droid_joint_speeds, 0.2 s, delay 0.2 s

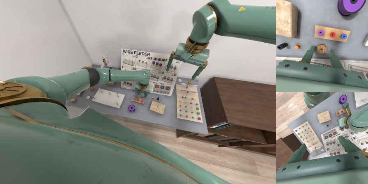R joints 109 10 -105 82 -103 96 -140, 475 -9 324, 0 0 -100, 0 100 0, 110. L joints 53 29 -77 82 83 -92 85, 453 167 26, 0 0 -100, -10 100 0, 50. Torso joints 417. Base. Head 27 57. Camera 104 31 641, 48 24 -84, 45 -89 0

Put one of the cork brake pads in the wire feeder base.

[0.00, 0.00, 0.00, 0.00, 0.00, 0.00, 0.00, 0.00, -0.02, -0.01, 0.00, -0.02, -0.02, 0.03, -0.02, 0.54, 0.000, 0.000, 0.000, 0.00, 0.00, 0.00]
